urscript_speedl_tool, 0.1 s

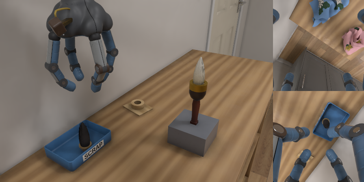R -119 227 502, 0 100 0, -62 0 79, 58, tips 0 -39 179, 39 0 179, 0 38 179, -39 0 179. L -400 164 126, 0 100 0, 68 0 73, 195, tips 0 110 179, 110 0 179, 0 -110 179, -110 0 179. Camera 461, -1 46 89, 100 2 0

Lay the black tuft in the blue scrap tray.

speedl(in_tool([0.001, -0.003, -0.007, 0.00, 0.00, 0.00]), a=5) # right
rq_move(179) # right
set_thumb([0.000, 0.000, 0.000]) # right
set_index([0.000, 0.000, 0.000]) # right
set_middle([0.000, 0.000, 0.000]) # right
set_ring([0.000, 0.000, 0.000]) # right
speedl(in_tool([0.000, 0.000, 0.000, 0.00, 0.00, 0.00]), a=5) # left
rq_move(0) # left
set_thumb([0.000, 0.000, 0.000]) # left
set_index([0.000, 0.000, 0.000]) # left
set_middle([0.000, 0.000, 0.000]) # left
set_ring([0.000, 0.000, 0.000]) # left
